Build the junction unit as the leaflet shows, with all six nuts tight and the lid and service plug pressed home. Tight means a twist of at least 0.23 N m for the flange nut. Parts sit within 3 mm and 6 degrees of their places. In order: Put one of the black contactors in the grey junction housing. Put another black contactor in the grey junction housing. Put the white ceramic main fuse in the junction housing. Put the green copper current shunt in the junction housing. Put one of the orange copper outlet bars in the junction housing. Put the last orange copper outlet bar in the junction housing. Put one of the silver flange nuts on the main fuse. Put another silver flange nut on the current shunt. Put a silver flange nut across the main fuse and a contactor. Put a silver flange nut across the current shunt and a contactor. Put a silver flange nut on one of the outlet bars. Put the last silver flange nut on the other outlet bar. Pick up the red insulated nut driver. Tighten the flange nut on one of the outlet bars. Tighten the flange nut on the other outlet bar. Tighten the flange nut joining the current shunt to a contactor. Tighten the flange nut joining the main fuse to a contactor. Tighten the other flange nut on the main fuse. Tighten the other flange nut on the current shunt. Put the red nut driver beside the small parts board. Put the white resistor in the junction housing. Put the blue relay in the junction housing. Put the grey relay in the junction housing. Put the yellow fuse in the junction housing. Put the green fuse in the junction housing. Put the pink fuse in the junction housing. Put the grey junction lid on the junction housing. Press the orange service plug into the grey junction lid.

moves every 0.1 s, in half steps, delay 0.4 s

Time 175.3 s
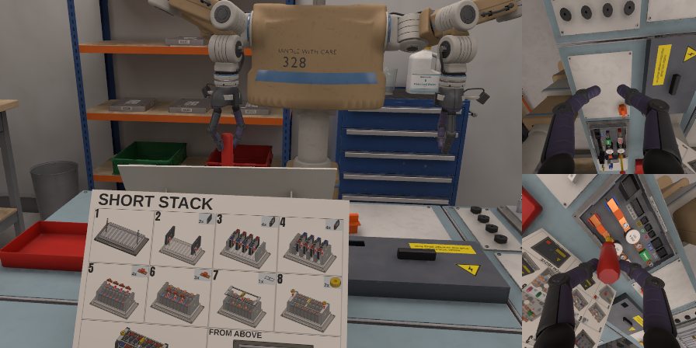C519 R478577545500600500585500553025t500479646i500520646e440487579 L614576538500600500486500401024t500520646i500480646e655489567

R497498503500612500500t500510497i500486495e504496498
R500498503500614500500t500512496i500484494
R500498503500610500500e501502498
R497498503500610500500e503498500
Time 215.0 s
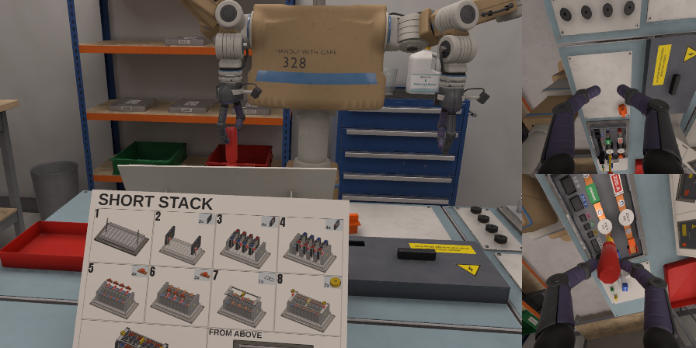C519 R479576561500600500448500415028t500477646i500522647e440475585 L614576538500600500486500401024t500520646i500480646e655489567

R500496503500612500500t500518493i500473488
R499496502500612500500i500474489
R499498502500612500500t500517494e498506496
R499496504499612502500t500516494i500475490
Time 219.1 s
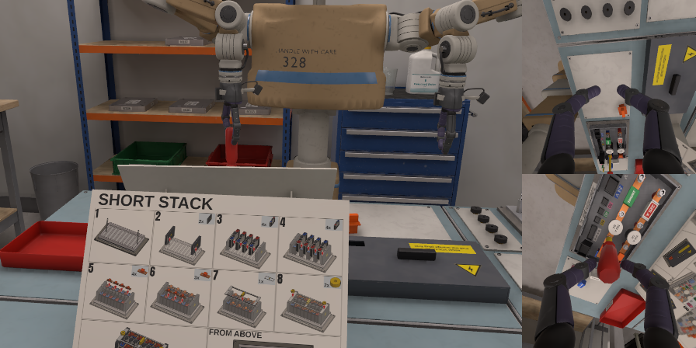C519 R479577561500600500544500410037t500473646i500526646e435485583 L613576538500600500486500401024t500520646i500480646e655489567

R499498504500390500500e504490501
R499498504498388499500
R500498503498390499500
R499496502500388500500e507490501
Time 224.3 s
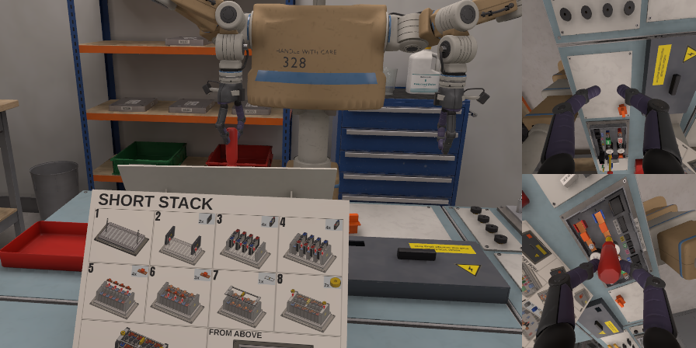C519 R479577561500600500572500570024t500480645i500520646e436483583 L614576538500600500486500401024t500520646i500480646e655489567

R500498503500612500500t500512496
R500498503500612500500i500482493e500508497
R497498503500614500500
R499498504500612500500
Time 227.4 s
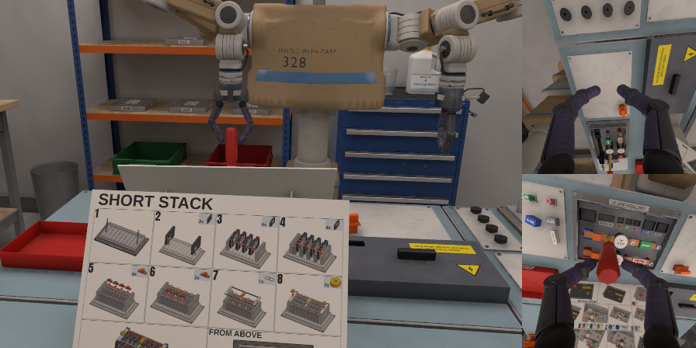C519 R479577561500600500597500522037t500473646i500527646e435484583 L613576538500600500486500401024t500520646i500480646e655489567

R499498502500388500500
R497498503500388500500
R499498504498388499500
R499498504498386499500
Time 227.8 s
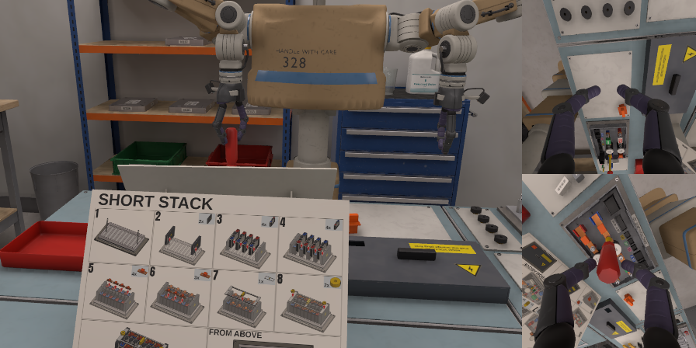C519 R479577561500600500549500587037t500473646i500527646e437482583 L613576538500600500486500401024t500520646i500480646e655489567

R497498503500386500500e507488501
R499498502500388500500
R499496502500386500500
R500496503500388500500
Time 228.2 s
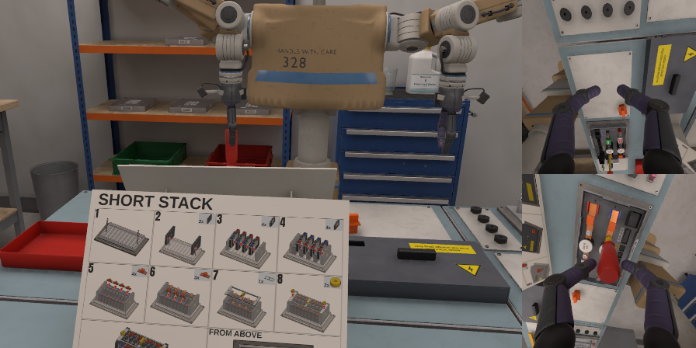C519 R479577561500600500467500595037t500473646i500527646e437481584 L613576538500600500486500401024t500520646i500480646e655489567

R499498504498390499500e506492502
R497498503498388499500
R499498502500388500500
R500498503500388500500e510490501
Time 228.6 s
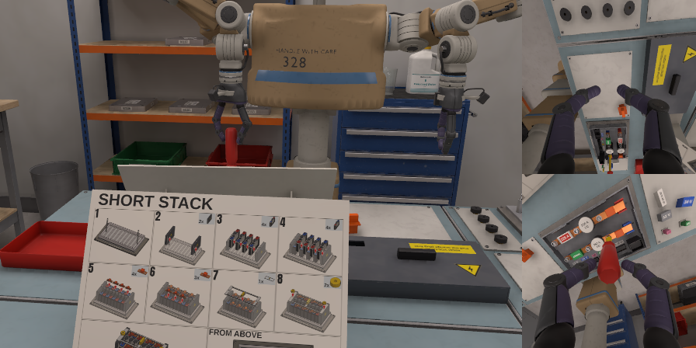C519 R479577561500600500408500539037t500473646i500527646e438479584 L614576538500600500486500401024t500520646i500480646e655489567

R500498503500388500500
R497496503500390500500
R499498502501394498500
R499498502500434500500
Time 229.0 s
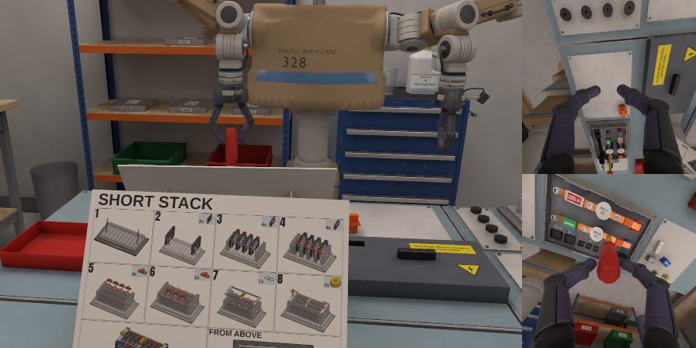C519 R479577561500600500410500457037t500473646i500527646e440476585 L613576538500600500486500401024t500520646i500480646e655489567

R497498503500476500500
hold
hold
Rt500504500i500495500
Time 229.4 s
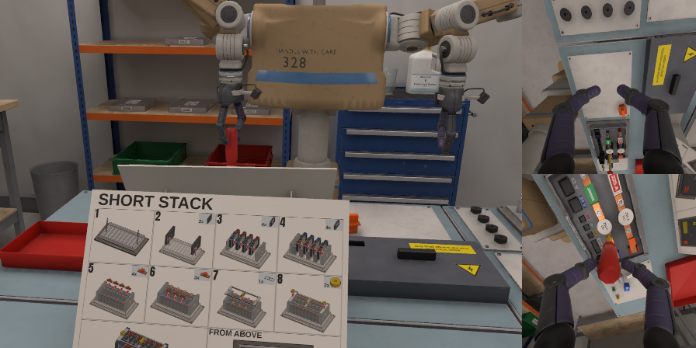C519 R479577561500600500458500409037t500473646i500527646e441475585 L613576538500600500486500401024t500520646i500480646e655489567

hold
Rt500504500
Ri500499500
Rt500507498i500489497
Rt500519493i500473488
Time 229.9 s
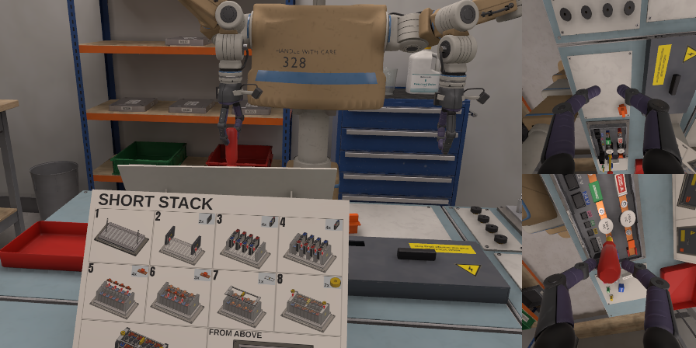C519 R479577561500600500459500409034t500474646i500525646e441475585 L613576538500600500486500401024t500520646i500480646e655489567

Rt500528487i500460478
R500496503t500526488i500464480
R500496503t500523490i500467483
R500496503500510500500t500521492i500470486
R499498504500528500500t500519492i500472487
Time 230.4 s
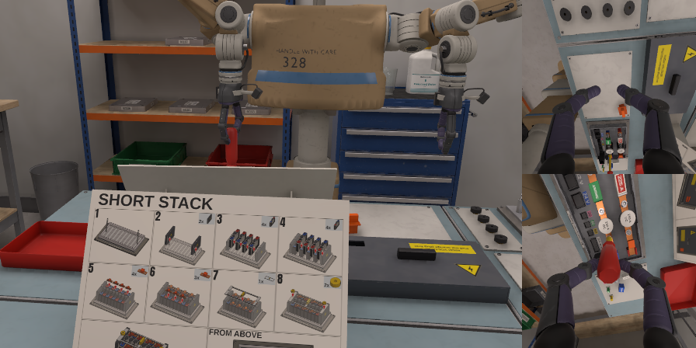C519 R479577561500600500459500409023t500480645i500519645e441475585 L613576538500600500486500401024t500520646i500480646e655489567

R497498503500564500500t500518493i500473488e498502499
R499498502500594500500t500517493i500474489
R500498503499610502500t500516494i500475490
R500498503499612502500i500476490
R499498504500614500500e497508497
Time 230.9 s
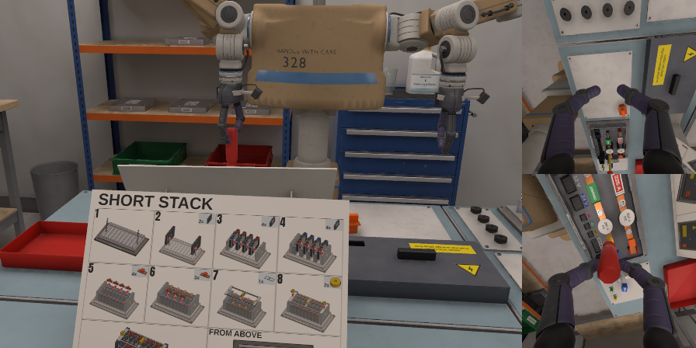C519 R479577562500600500445500416023t500480645i500519646e440475585 L614576538500600500486500401024t500520646i500480646e655489567

R500498503498614499500t500515495i500477491
R499498502499614502500i500478491
R497498503500614500500t500514495
R499498504500614500500i500479492e497508497
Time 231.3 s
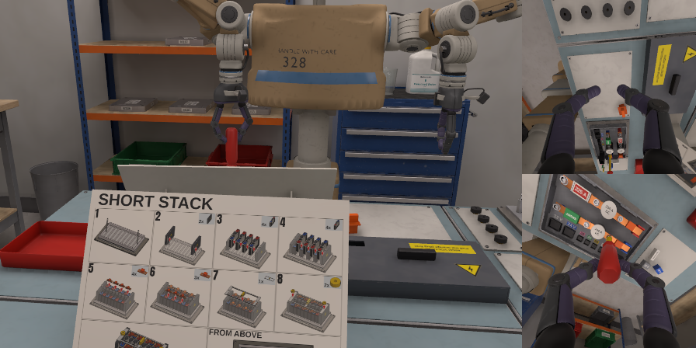C519 R479577561500600500402500482024t500480645i500520646e439477584 L614576538500600500486500401024t500520646i500480646e655489567

R499498504500614500500
R500498503500614500500t500513495i500480492
R500498503500614500500
R499498502502614501500i500481493e502508494
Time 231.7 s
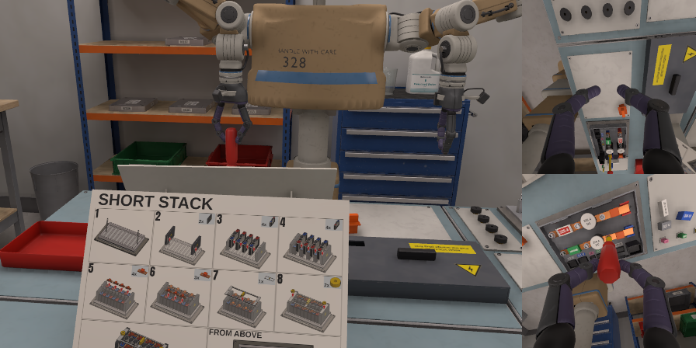C519 R479577561500600500421500561024t500479645i500520646e438479584 L614576538500600500486500401024t500520646i500480646e655489567

R500498503502614501500
R499498504500612500500
R499498504500612500500
R499498502500612500500e500506497
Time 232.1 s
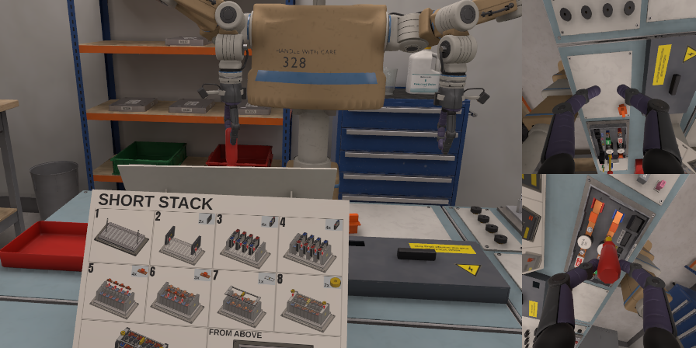C519 R479577561500600500495500600024t500479645i500520646e437481583 L613576538500600500486500401024t500520646i500480646e655489567

R499498502500614500500
R500498503500614500500
R500498503500612500500
R500498503500612500500e500506497
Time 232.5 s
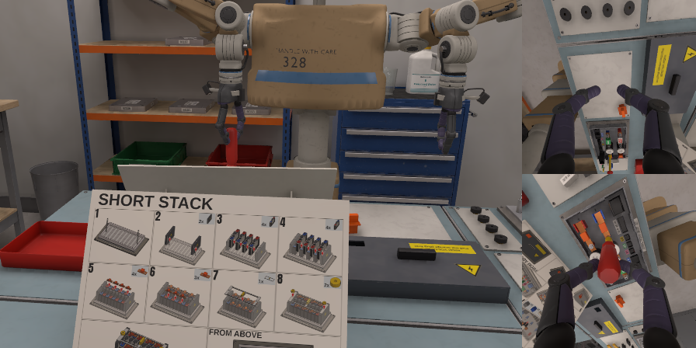C519 R479577562500600500570500571024t500479645i500520646e436483583 L613576538500600500486500401024t500520646i500480646e655489567

R499498504500612500500
R499498504500614500500
R499498502500612500500
R499498502500614500500e500508497
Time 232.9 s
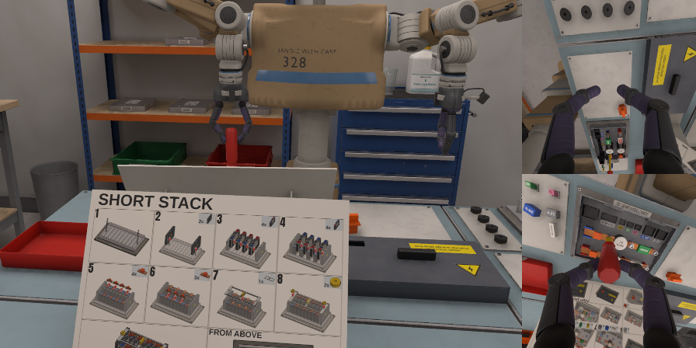C519 R479577561500600500600500504024t500479645i500520646e435485583 L613576538500600500486500401024t500520646i500480646e655489567

R499498504500606500500
R500498503500566500500
hold
hold
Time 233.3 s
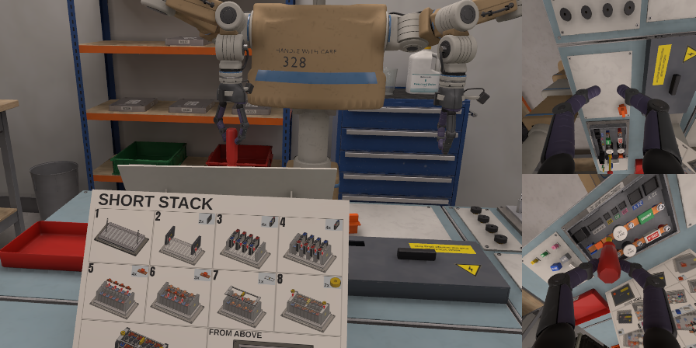C519 R479577561500600500562500421024t500479645i500520646e434487582 L613576538500600500486500401024t500520646i500480646e655489567

R499498504500500500500
hold
hold
Rt500509497i500485495
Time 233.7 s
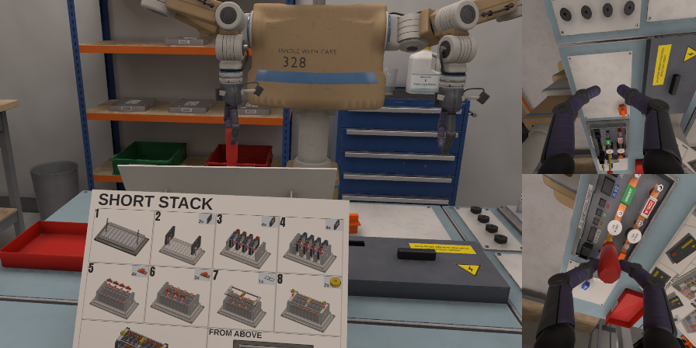C519 R479577561500600500526500404024t500479645i500520646e434488582 L613576538500600500486500401024t500520646i500480646e655489567

Rt500503499i500495499
Rt500499500i500501500
Rt500497500i500503500
Rt500496500i500505500
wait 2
Rt500498500i500502500
R499496502500498500500
R499496502500484500500i500501500
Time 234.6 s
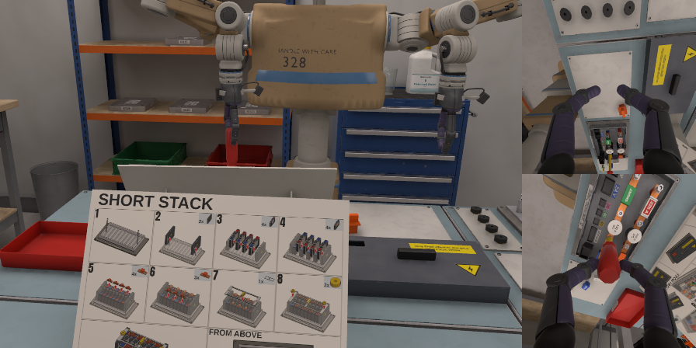C519 R479577562500600500526500404032t500475646i500524646e434488582 L613576538500600500486500401024t500520646i500480646e655489567

R500498503500464500500i500501500
R499500504500430500500e506494499
R497498503498398499500
R500496503500384497500
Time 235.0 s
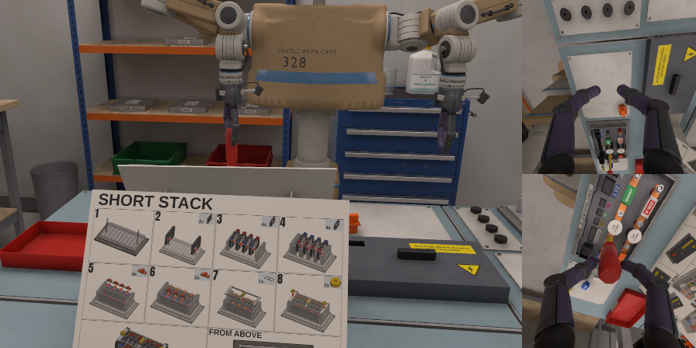C519 R479577561500600500531500405037t500473646i500526646e434488582 L613576538500600500486500401024t500520646i500480646e655489567

R500498503500380500500e506490499
R499498502500382500500
R499498502500380500500
R499498504500378500500e507490501
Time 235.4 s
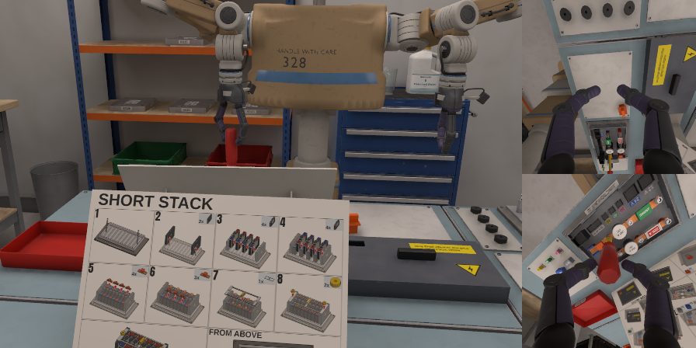C519 R479577562500600500584500446037t500473646i500527646e434487583 L614576538500600500486500401024t500520646i500480646e655489567

R500498503500380500500
R500496503500378500500
R499496502498382499500
R497498503498382499500e506490502
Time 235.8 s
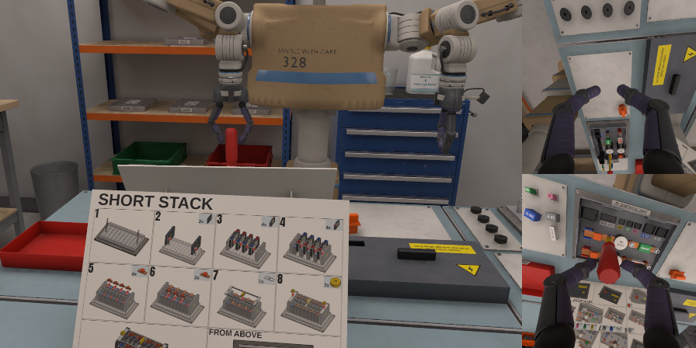C519 R479577561500600500598500519037t500473646i500527646e435485583 L614576538500600500486500401024t500520646i500480646e655489567

R497498503500378500500
R500498503500378500500
R500498503500382500500
R497498503500382500500e507488501
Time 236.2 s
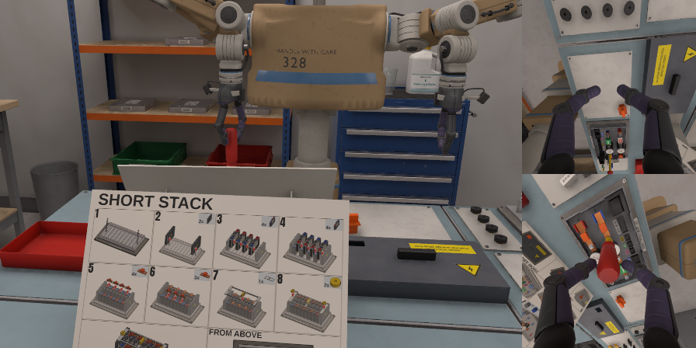C519 R479577561500600500536500593037t500473646i500527646e436482583 L613576538500600500486500401024t500520646i500480646e655489567

R499498504498382499500
R500498503498382499500
R500498503500378500500e507490501
R497496503500378500500
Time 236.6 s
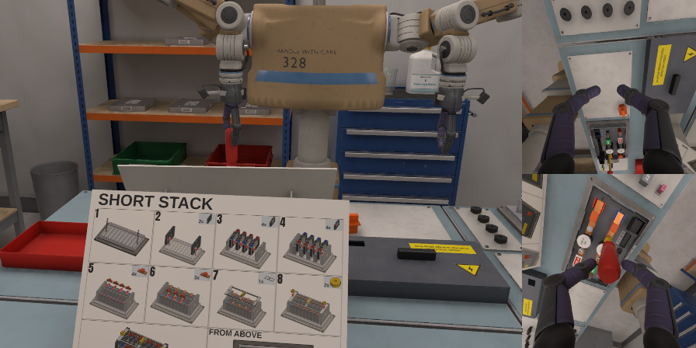C519 R479577561500600500448499585037t500473646i500527646e438480584 L613576538500600500486500401024t500520646i500480646e655489567

R499496502500382500500
R497498503500380500500e507490501
R497498503500382500500
R500498503501380498500
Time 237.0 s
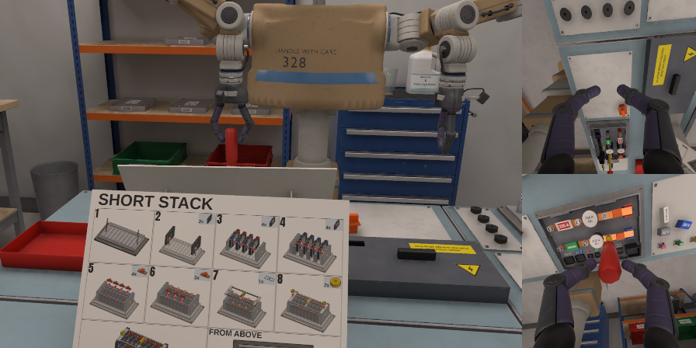C519 R479577561500600500401500513037t500473646i500527646e439478584 L614576538500600500486500401024t500520646i500480646e655489567

R500498503501388498500
R499498502498432499500
R497498503498474499500
R497498503500496500500
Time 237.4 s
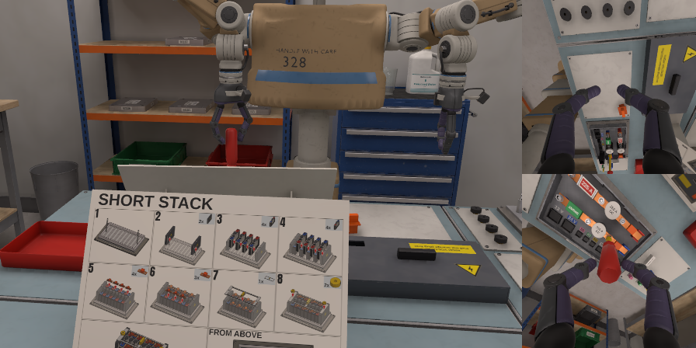C519 R479577562500600500429500430037t500473646i500527646e440476584 L614576538500600500486500401024t500520646i500480646e655489567

hold
Rt500504500i500495500
hold
R500498503500502500500
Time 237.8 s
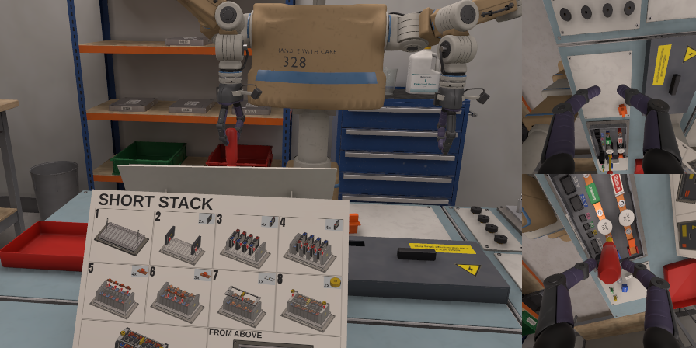C519 R479577562500600500453500412037t500473646i500527646e440475585 L613576538500600500486500401024t500520646i500480646e655489567

R500498503500512500500i500499500e506496499
R499498502500528500500t500507498i500489497
R499496502500562500500t500503500i500498500
R500496503500598500500t500509497i500485495
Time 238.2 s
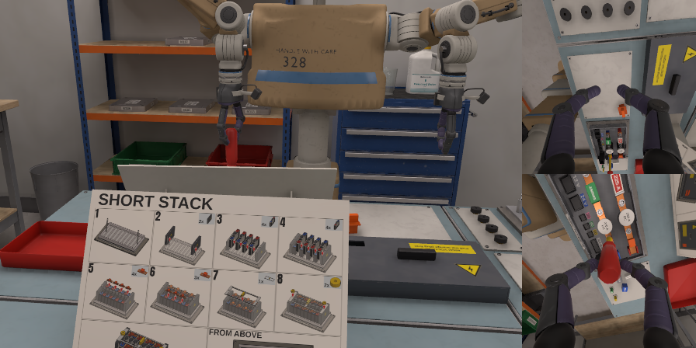C519 R479577561500600500453500412030t500477646i500523646e440476585 L613576538500600500486500401024t500520646i500480646e655489567

R499498504500612500500t500520492i500470486
R500498503499618502500t500525488i500462480e495508496
R499498502499616502500t500522490i500468483
R500496503500616500500t500521491i500470485
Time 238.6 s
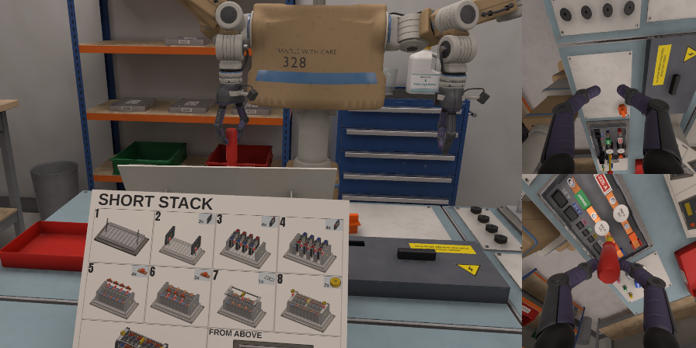C519 R479577561500600500420500441026t500478646i500521646e440476584 L614576538500600500486500401024t500520646i500480646e655489567

R499496504500616500500t500519493i500472488e497508497
R500496503500616500500t500518493i500473488
R500496503500618500500t500517494i500474489
R497498503500616500500t500516494i500476490
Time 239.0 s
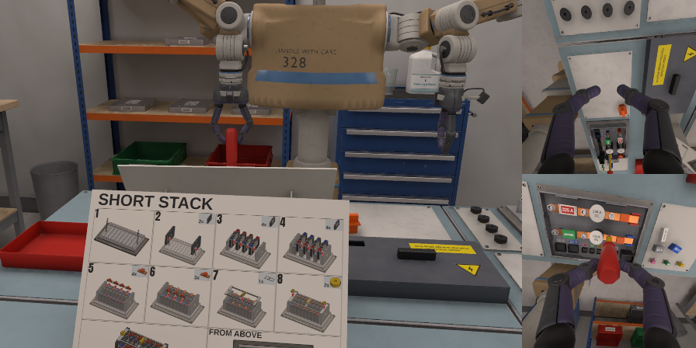C519 R479577561500600500403500523023t500479645i500519646e438479584 L614576538500600500486500401024t500520646i500480646e655489567

R497498503500616500500i500477491e500506497
R500498503500614500500t500515495i500478491
R500498503502614501500t500514495i500479492
R500498503502616501500i500480492
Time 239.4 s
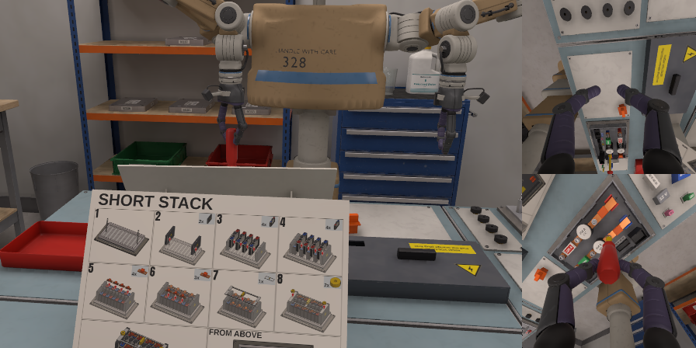C519 R479577561500600500456500590024t500479645i500519646e437481584 L613576538500600500486500401024t500520646i500480646e655489567

R499498502499616502500t500513495
R500498503499618502500t500513496i500481493e500506497
R499498504500616500500
R499498504500614500500
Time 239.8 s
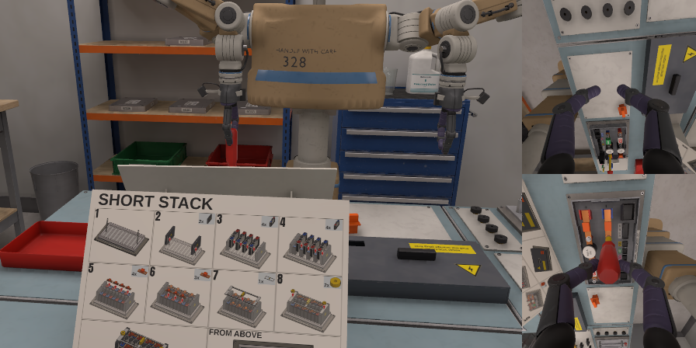C519 R479577561500600500539500592024t500479645i500520646e436483583 L614576538500600500486500401024t500520646i500480646e655489567

R499498502500616500500
R499498502500608500500t500512496i500483494e498504499
R500498503500570500500t500511496i500484494
Rt500510497i500485495
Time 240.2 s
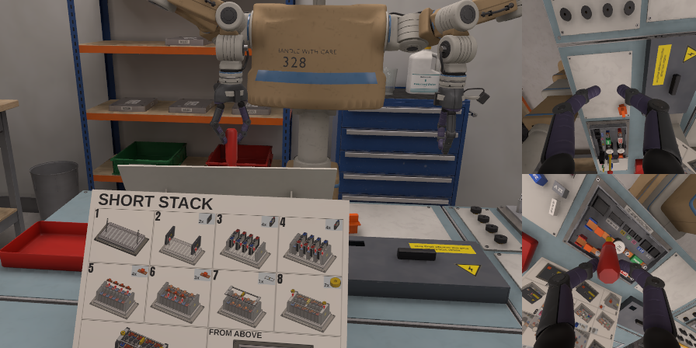C519 R479577561500600500596500529024t500479646i500520646e435485583 L614576538500600500486500401024t500520646i500480646e655489567

hold
hold
Rt500505499i500492498
Rt500501500i500499500
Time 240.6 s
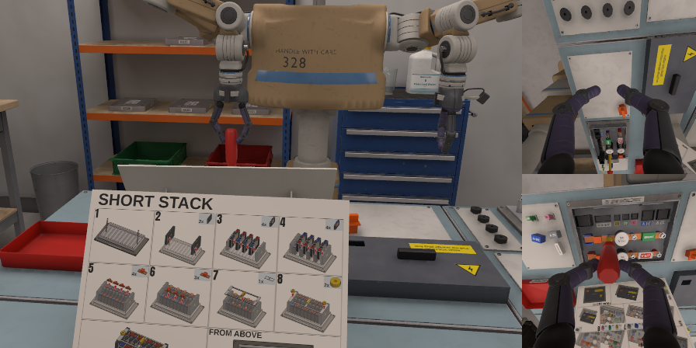C519 R479577561500600500598500478024t500479646i500520646e435485583 L613576538500600500486500401024t500520646i500480646e655489567

Rt500498500i500502500
Rt500496500i500504500
R497498503t500495500i500504500
hold
Ri500503500
hold
Ri500502500
